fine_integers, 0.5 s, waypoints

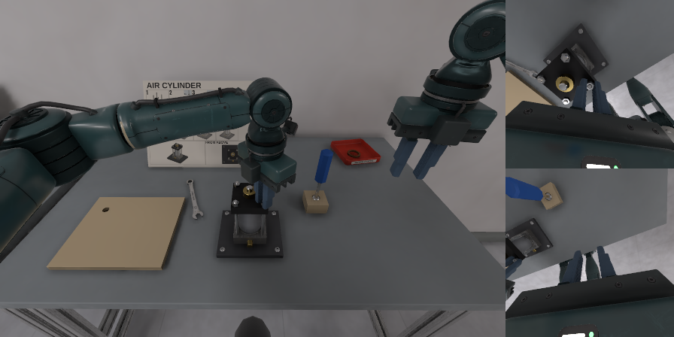R 420 -274 256, 0 0 -100, -17 -99 0, 28. L 440 -23 161, 0 -1 -100, -78 -63 0, 12. Base. Head 0 38. Camera 116 0 496, 79 0 -62, 0 -100 0
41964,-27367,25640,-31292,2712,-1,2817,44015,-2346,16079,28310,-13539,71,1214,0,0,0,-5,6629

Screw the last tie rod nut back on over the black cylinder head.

41933,-27266,25618,-31303,2570,-6,2817,44013,-2335,15895,29004,-11998,55,2714,49,-4,-1,16,6610
